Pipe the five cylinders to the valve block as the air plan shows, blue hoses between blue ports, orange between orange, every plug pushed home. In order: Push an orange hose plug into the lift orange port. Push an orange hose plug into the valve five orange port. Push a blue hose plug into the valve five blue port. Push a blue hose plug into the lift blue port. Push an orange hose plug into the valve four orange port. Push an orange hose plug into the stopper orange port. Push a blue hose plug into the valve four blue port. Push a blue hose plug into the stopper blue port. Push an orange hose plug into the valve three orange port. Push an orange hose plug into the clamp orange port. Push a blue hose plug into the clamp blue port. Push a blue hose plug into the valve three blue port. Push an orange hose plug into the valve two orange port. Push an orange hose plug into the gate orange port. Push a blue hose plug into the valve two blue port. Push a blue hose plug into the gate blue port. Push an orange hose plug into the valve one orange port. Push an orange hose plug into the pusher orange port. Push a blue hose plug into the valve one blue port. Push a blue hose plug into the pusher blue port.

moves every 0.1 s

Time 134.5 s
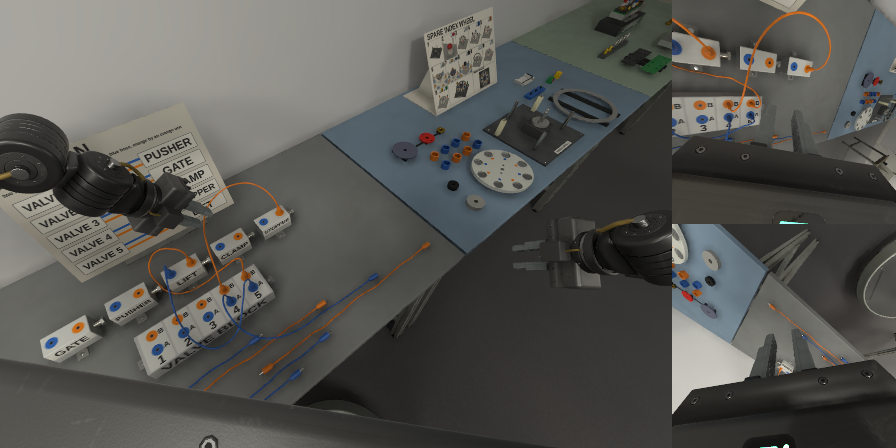C554 R590630326474586544494544410022e655568257 L430630349534586538572451548022e355551294

R530498501
R516498502
R507499501
hold
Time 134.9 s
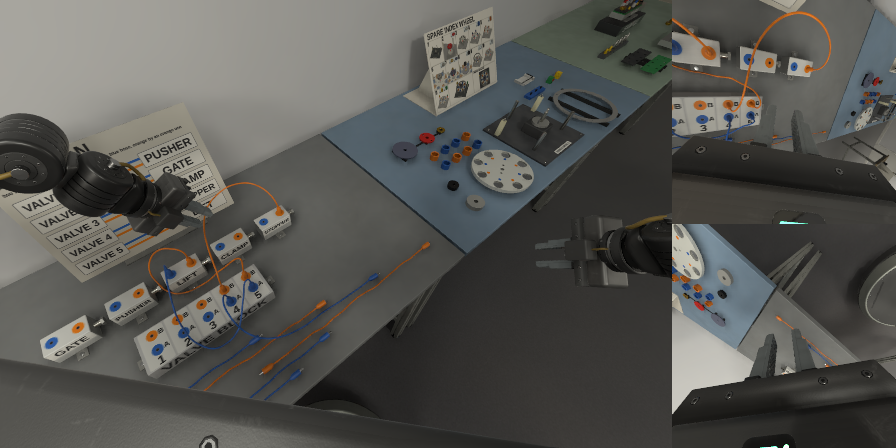C554 R599629327477586545494545411022e657566251 L430630349533586538572451548022e355551294

hold
L501499501
L506492507501501500500
L513486515502504501500
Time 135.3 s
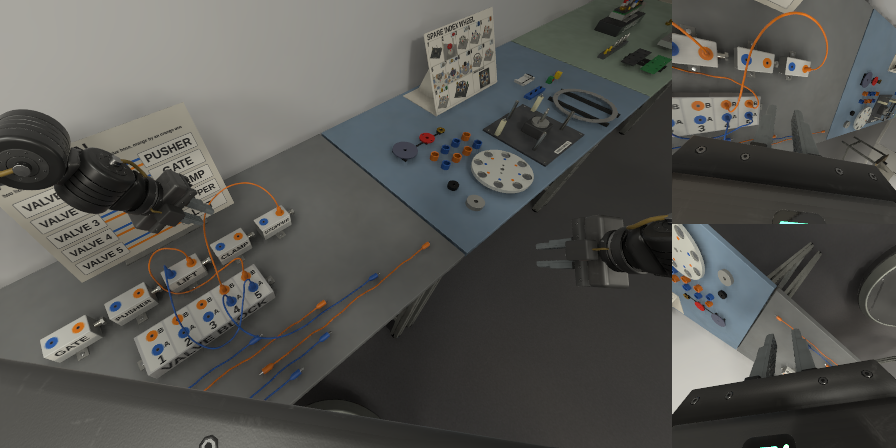C554 R599629327477586545494545411022e657566251 L432628351534586538573450547022e356551295

L528485525506514504500
L543488531510524507500
L554493530514530508500
L558496525516531508500e537498541
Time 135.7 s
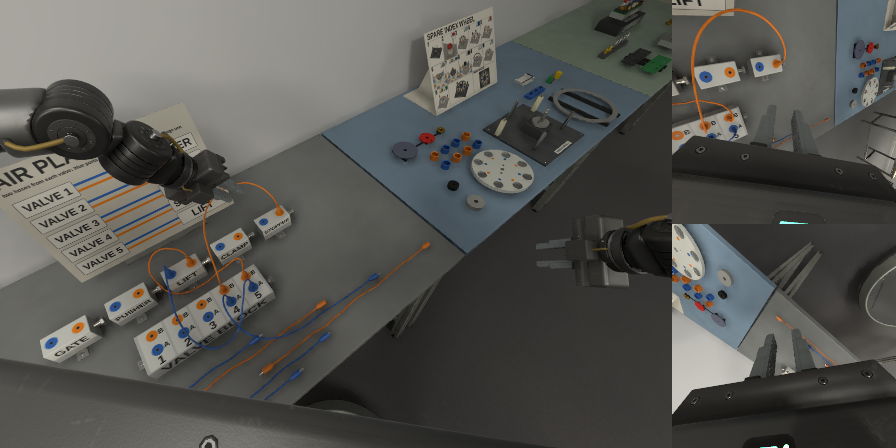C554 R599629327477586545494545411022e657566251 L446624361538584538586453520022e366549309

L560501515517531508500e538500538
L562505507517531508500
L562512497517530507500
L562518491517529506500
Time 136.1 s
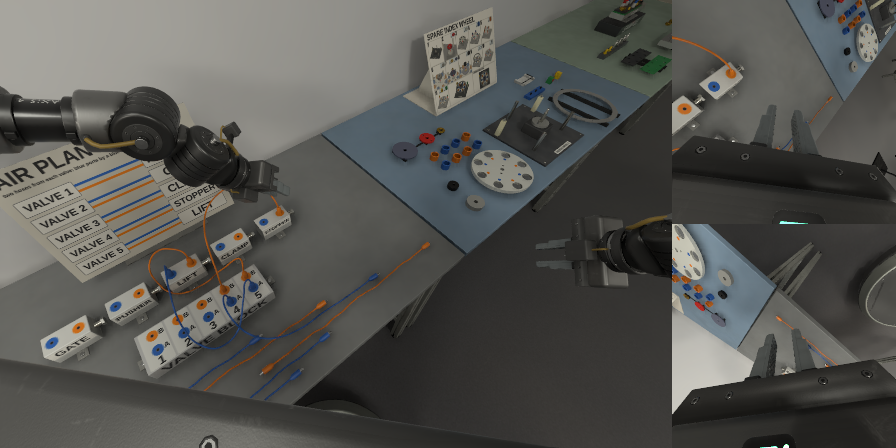C554 R599629327477586545494545411022e657566251 L473627364546580539588465467022e381551323

L559525484517526505500
L556531478516523505500e538529520
L550539472515520505500
L546543470514518504500
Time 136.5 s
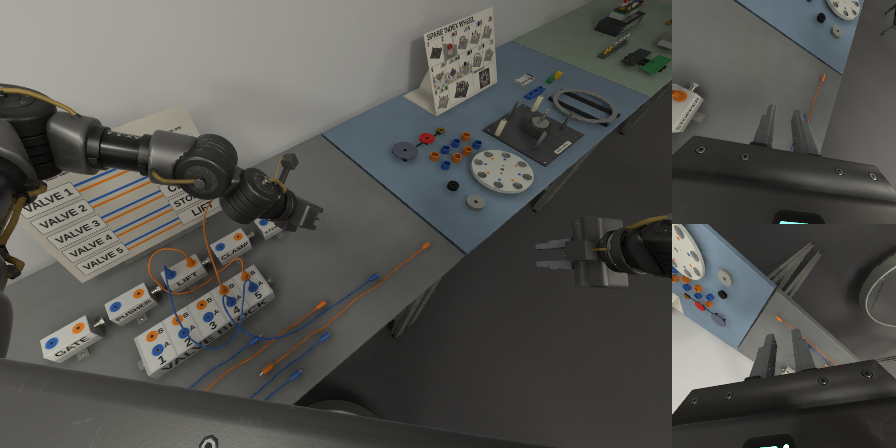C554 R599629327477586545494545411022e657566251 L495640356553575540574482435022e396562331

L540549468512516504500
L535551469511513504500e530552498
L531556468509511503500e530552494
L528557471508509503500
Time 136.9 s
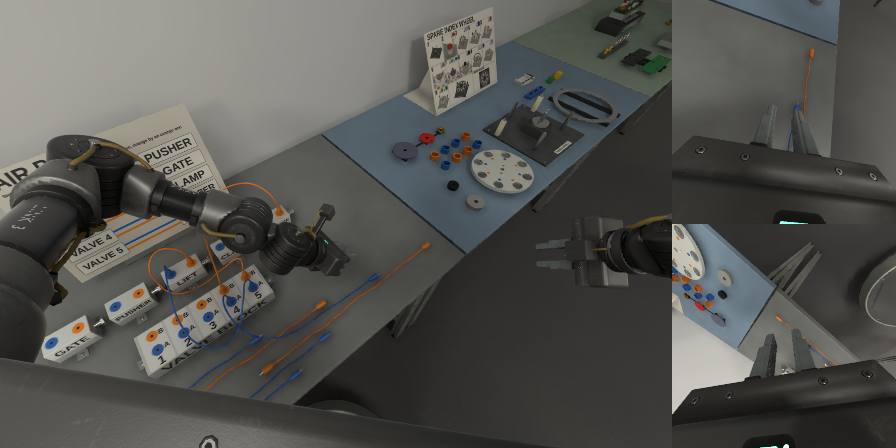C554 R599629327477586545494545411022e657566251 L509660344556572540562495422022e409582331

L523553476506507502500
L520547482504504501500
L514535491
L510524497
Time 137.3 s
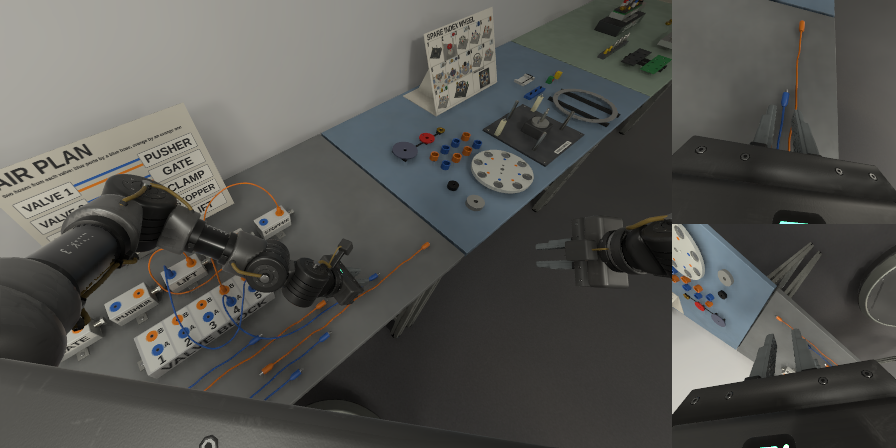C554 R599629327477586545494545411022e656566251 L517677338557571541558500418022e419597327

L505512500
hold
hold
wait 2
L506502505
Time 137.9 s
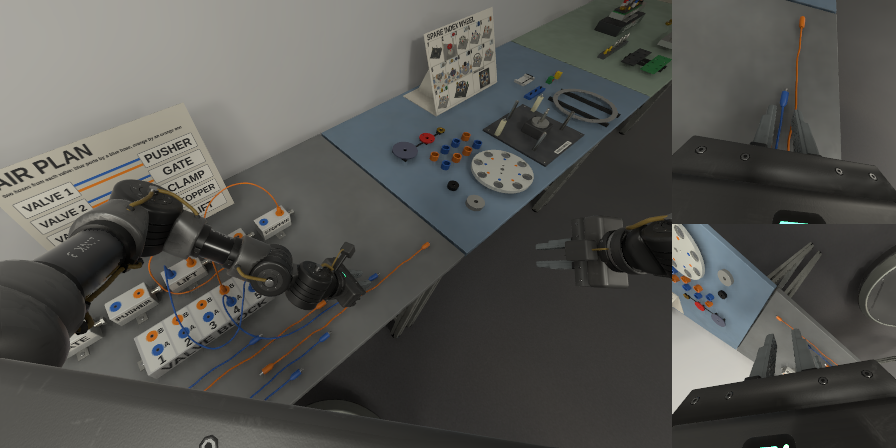C554 R599629327477586545494545411022e657566251 L518679338557571541558500419022e421600326

L513504510500501500500
L518507512
L517510512500501500500
L512514507500501500500
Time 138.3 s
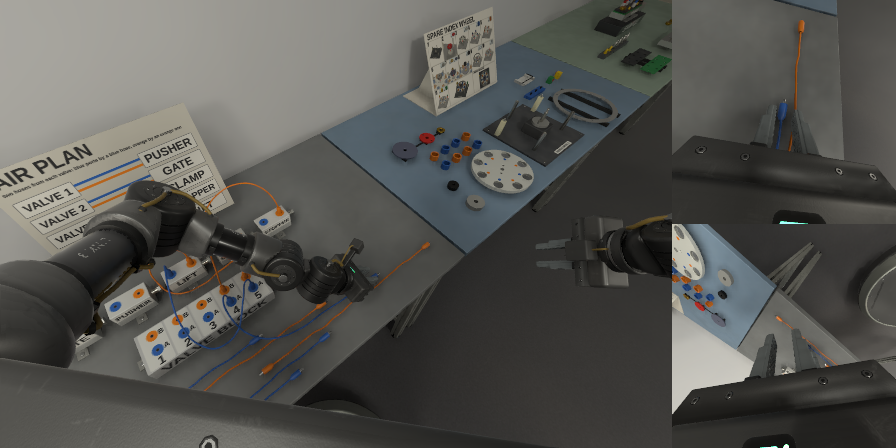C554 R599629327477586545494545411022e656566251 L524682342558571540557500418022e427601326

L506515504
L501512501
L499508501
hold
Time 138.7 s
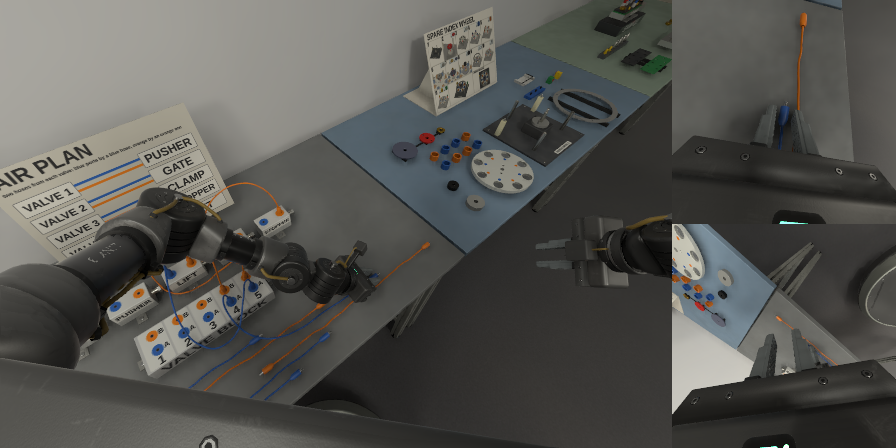C554 R599629327477586545494545411022e657566251 L525687344558571540557500418022e430603325

L500502499
hold
L500501500500500500478
hold
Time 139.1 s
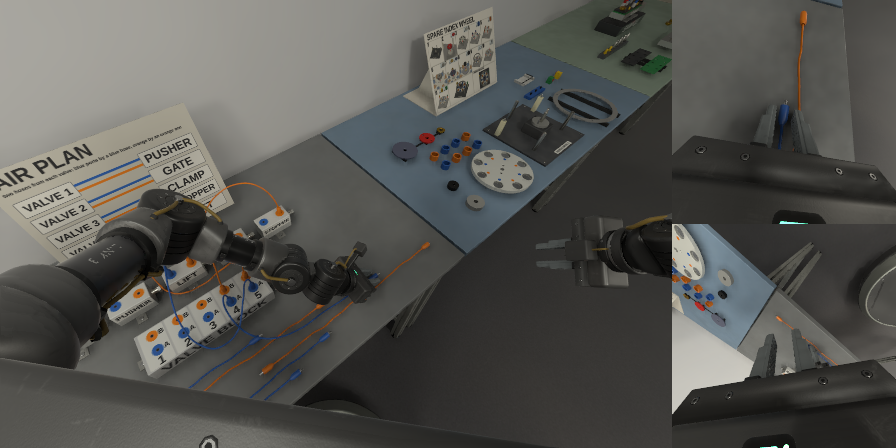C554 R599629327477586545494545411022e657566251 L525687344558571540557500418022e430604325

hold
hold
hold
hold
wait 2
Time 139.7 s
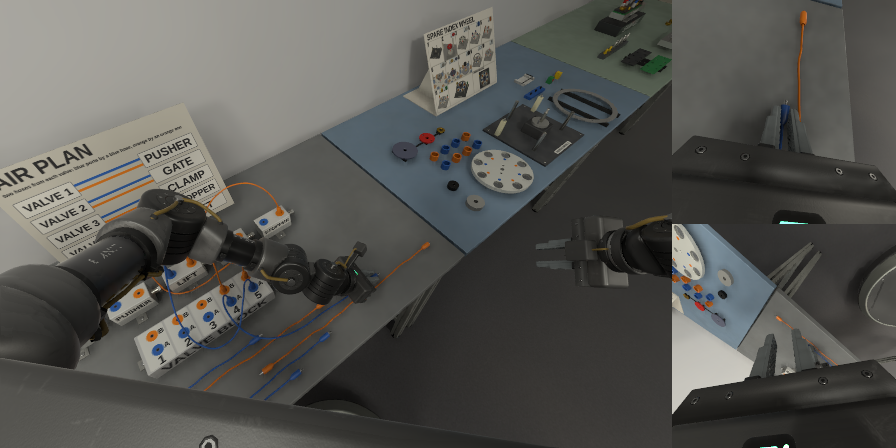C554 R599629327477586545494545411022e657566251 L525687344558571540557500418011e430604325

L499486501
L497470502499499500500
L491451506495496498500e481469516
L484443508491492495500e473464516
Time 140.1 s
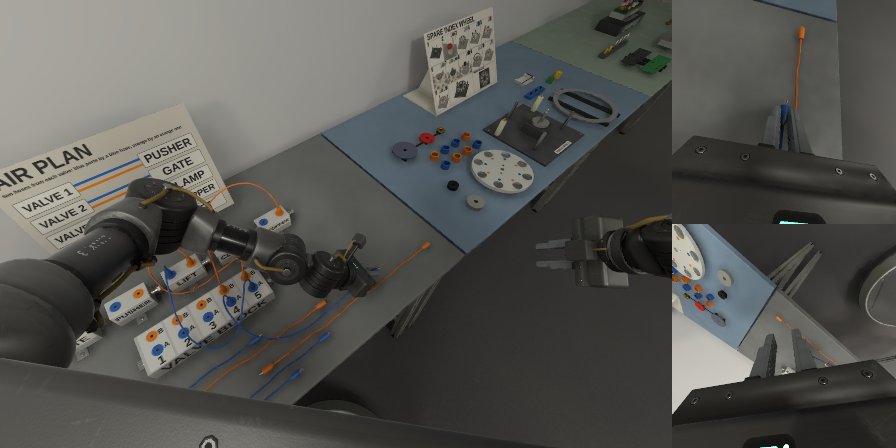C554 R599629327477586545494545411022e656566251 L524677344558571539558498419011e425598328

L476439513485486492500
L470444514479481490500
L465452518475477489500
L461460519473475489500
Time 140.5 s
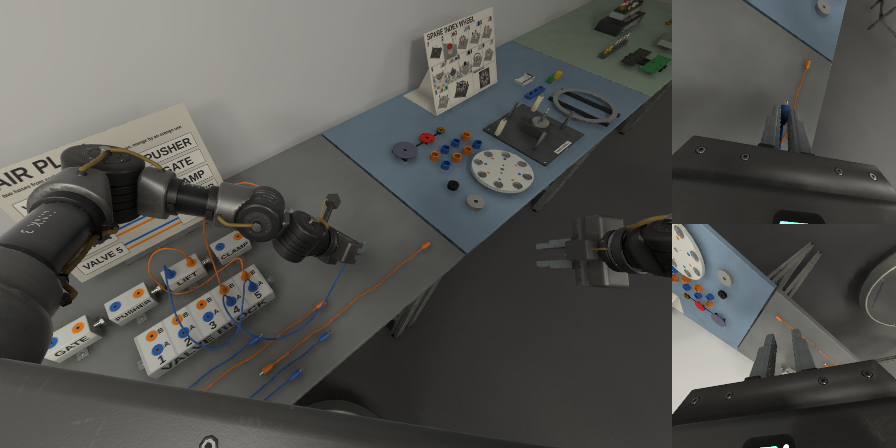C554 R599629327477586545494545411022e657566251 L513655350558573535573471439011e411584331

L459468520472473489500
L457475520471472489500e463475493
L456482521470471489500
L456487522470470489500
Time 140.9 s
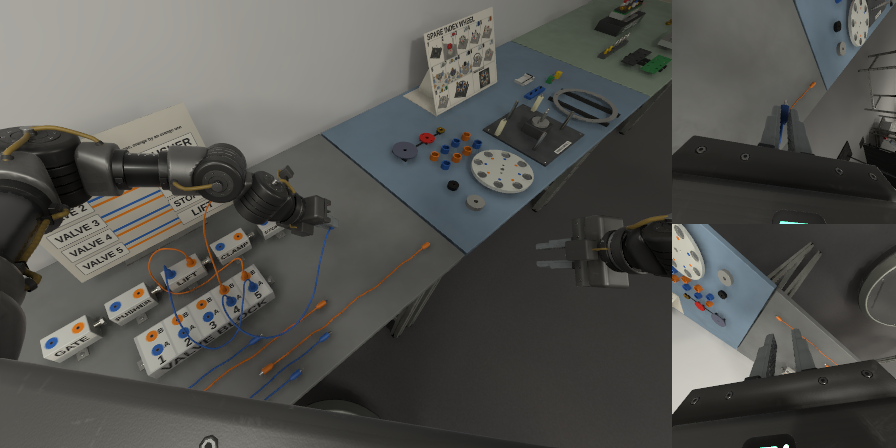C554 R599629327477586545494545411022e657566251 L496644357558577528581444486011e396574328

L456493521470470489500
L457498521470470490500
L457502521470469490500
L459505520470469490500
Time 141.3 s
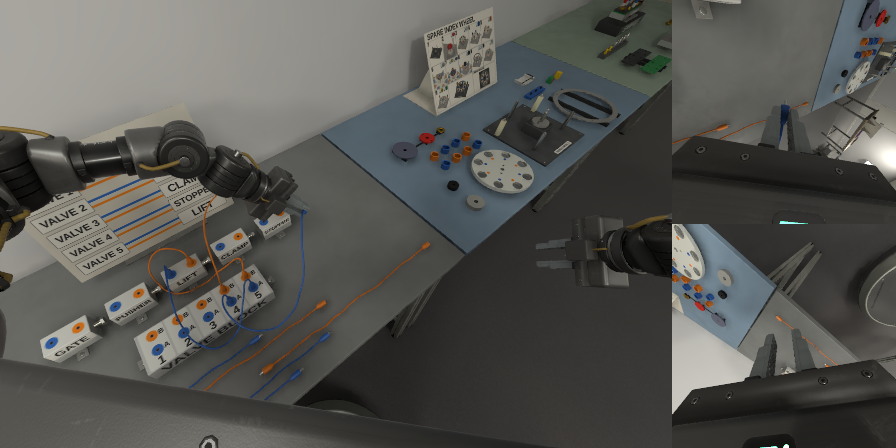C554 R599629327477586545494545411022e657566251 L479643366559578520566438543011e385573323

L460510519471470490500
L461513519471470490500
L462516519470470490500
L463519518470470490500
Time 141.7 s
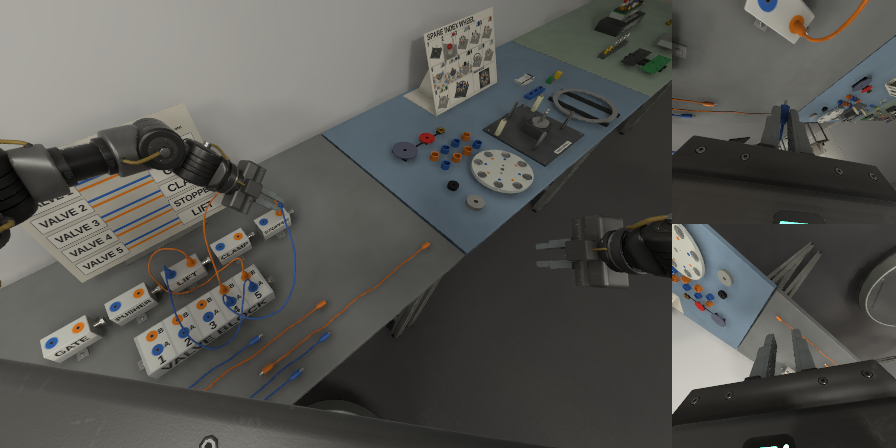C554 R599629327477586545494545411022e657566251 L463647373563576514531459586011e381576318

L466524517470470490500
L468529516472471490500
L474534513478477492500
L480537510485485495500
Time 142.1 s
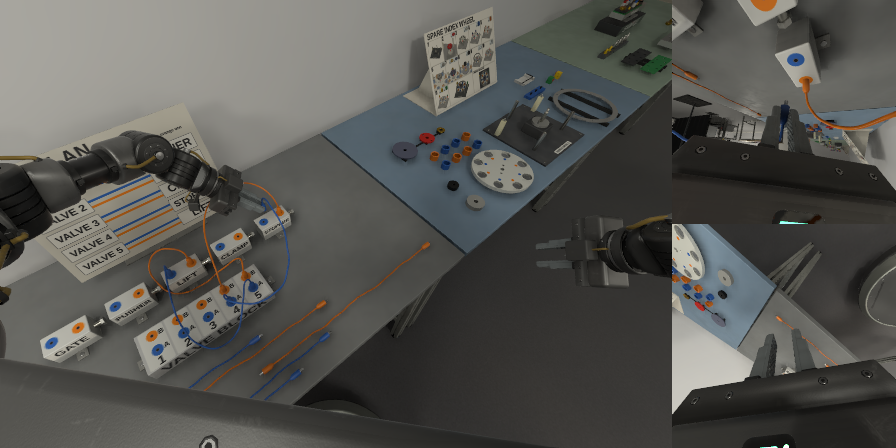C554 R599629327477586545494545411022e657566251 L451658380569572511491493599011e383583317

L489532506493493498500
L495525503
L499514501
hold
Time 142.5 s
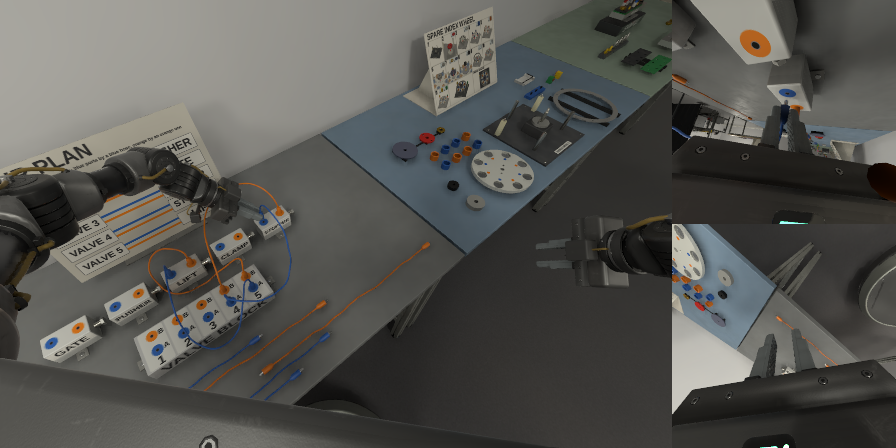C554 R599629327477586545494545411022e657566251 L448669381570571510485500599011e388588318

hold
hold
hold
hold
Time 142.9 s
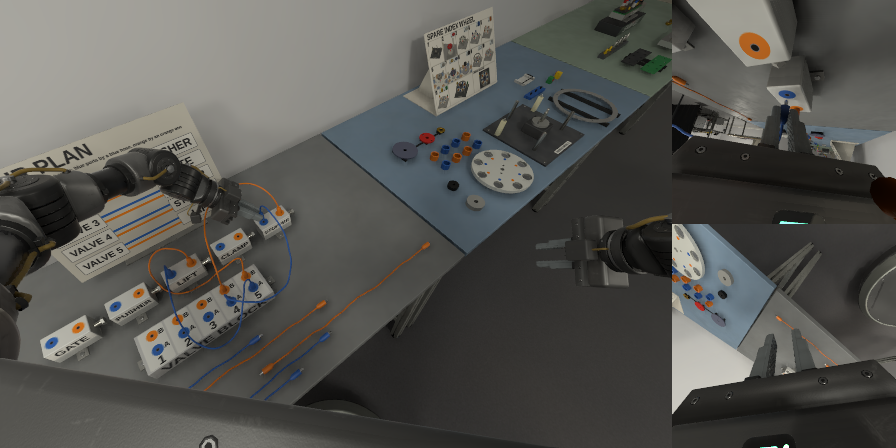C554 R599629327477586545494545411022e657566251 L448669381569571511485500599011e388588319

hold
hold
L500501499
L500503499500500499500
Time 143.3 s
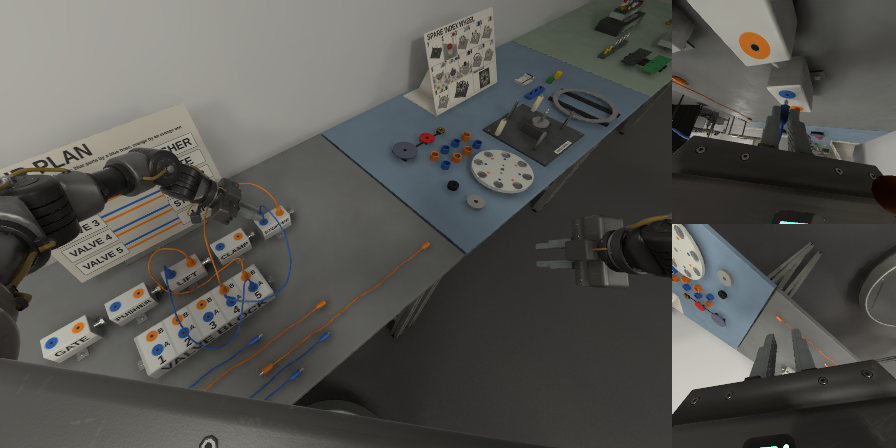C554 R599629327477586545494545411022e657566251 L448669381569571511485500599011e388588319

L500506500
L500506500
L500506500
L500506500
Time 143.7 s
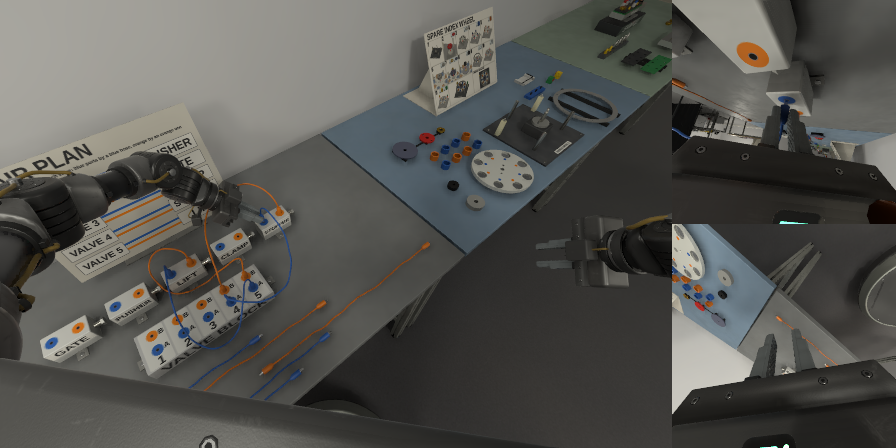C554 R599629327477586545494545411022e657566251 L448671381570571511485500599011e389589319

L500506500
L500507500
L500509500
L500510500
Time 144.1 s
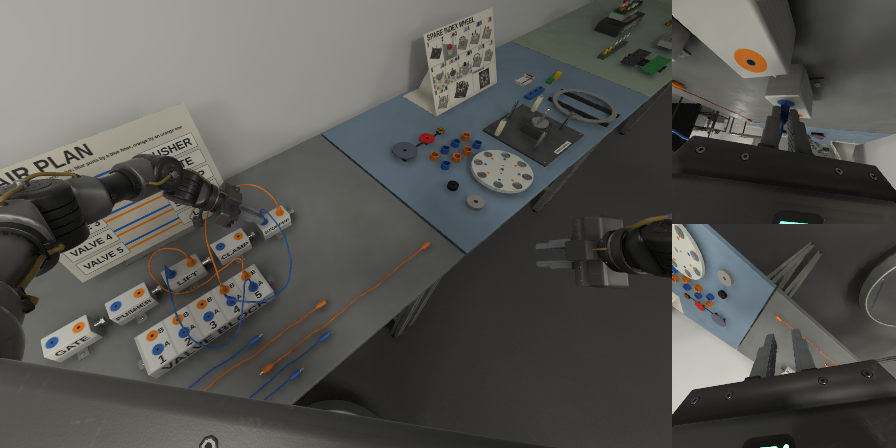C554 R599629327477586545494545411022e657566252 L448673382571570511485499599011e390590319

L500512500
L500512500
L499513500
L500501501500500500500
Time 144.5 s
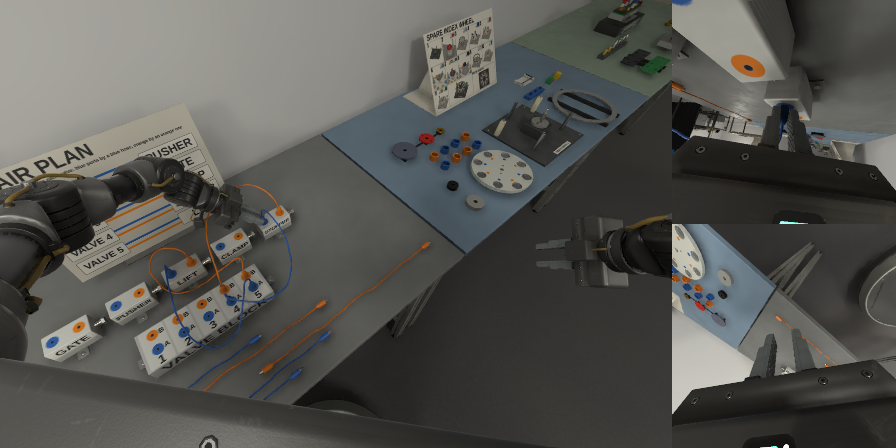C554 R599629327477586545494545411022e656566252 L448674382571569511485499599011e391591320

L500501500499500502500
hold
hold
hold
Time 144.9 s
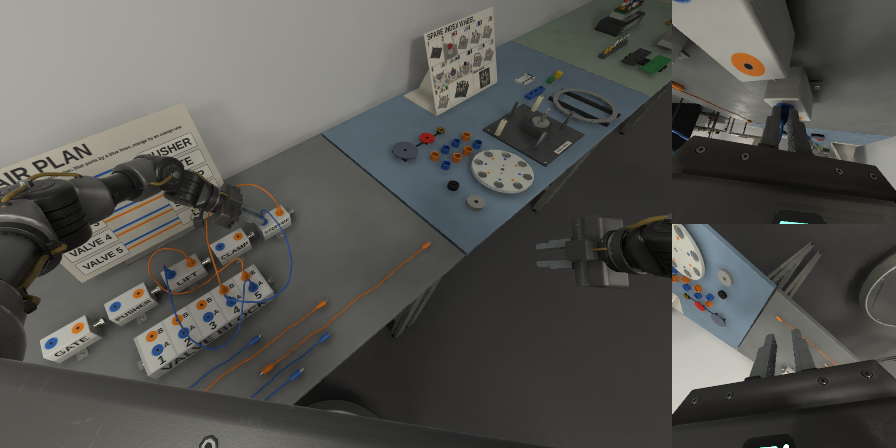C554 R599629327477586545494545411022e657566251 L448673381570570510485500599011e391591319

hold
L500500500
L500499500
hold
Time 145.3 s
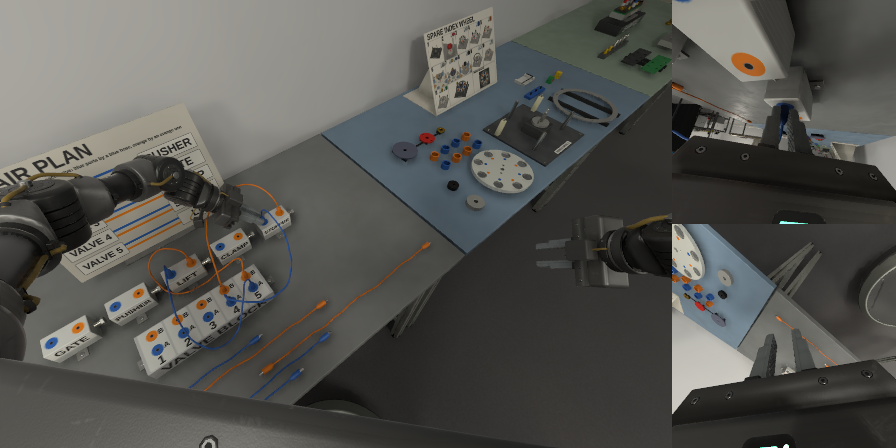C554 R599629327477586545494545411022e657566251 L448673381570571511485500599011e391591319

hold
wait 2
L499499499500500500515
L499499499500500500511
hold
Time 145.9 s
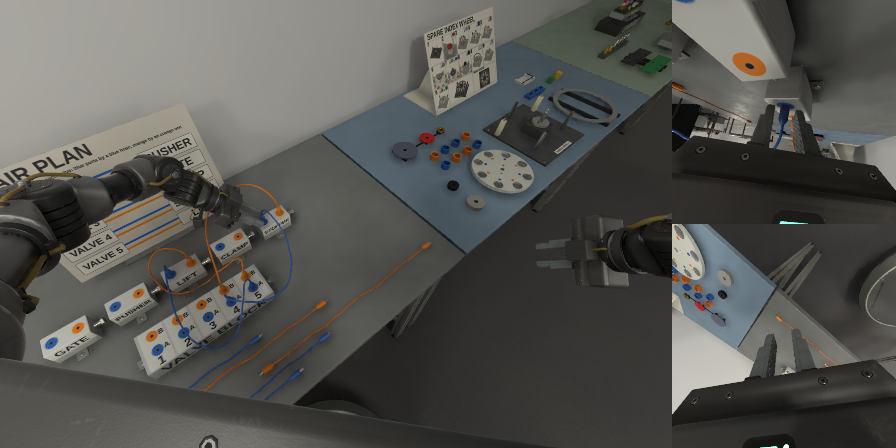C554 R599629327477586545494545411022e657566251 L448673381570571511485500599026e390591319

L500500500
hold
hold
L496496499
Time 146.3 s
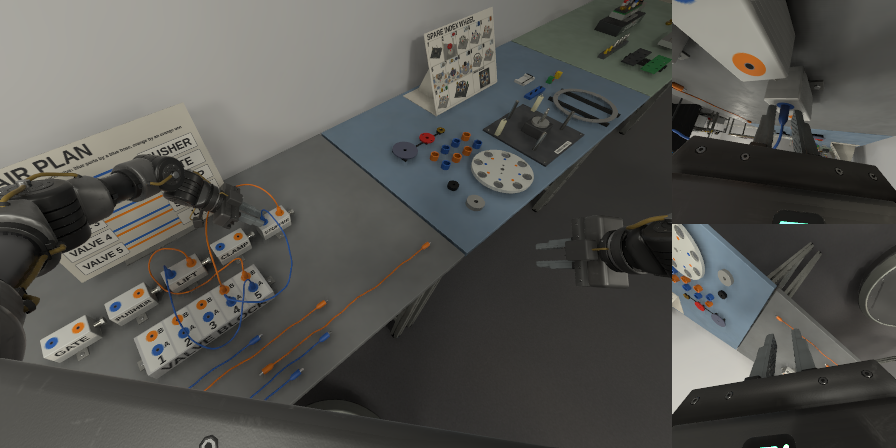C554 R599629327477586545494545411022e657566251 L448673381570571510485500599022e391591319

L489488498
L479476495
L471463490
L471454478499499503500
